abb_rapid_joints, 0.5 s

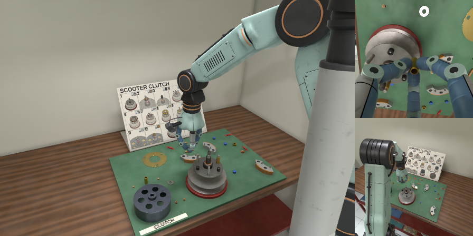R joints -18 15 108 -3 49 38, 420 139 169, 1 0 -100, 95 -31 0, 8, tips 0 -11 147, 11 6 146, -10 5 146. Torso joints 280. Base. Camera -172 471 654, 79 -38 -48, -42 -91 1
MoveAbsJ [-18.2,15.1,108.4,-2.9,48.8,37.9], vmax, fine, tool0;
g_MoveTo 7.5;
Set_thumb [0.0,-11.4,146.8];
Set_index [11.3,5.9,146.2];
Set_middle [-9.8,5.3,146.5];
Set_torso [280.0];
Set_base [0.0,0.0,0.0];

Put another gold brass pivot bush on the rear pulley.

MoveAbsJ [-14.0,13.6,111.3,-2.3,47.8,32.8], vmax, fine, tool0;
g_MoveTo 0.0;
Set_thumb [0.0,-6.0,143.5];
Set_index [4.9,1.6,142.6];
Set_middle [-3.2,1.6,142.8];
Set_base [-0.1,0.0,0.0];
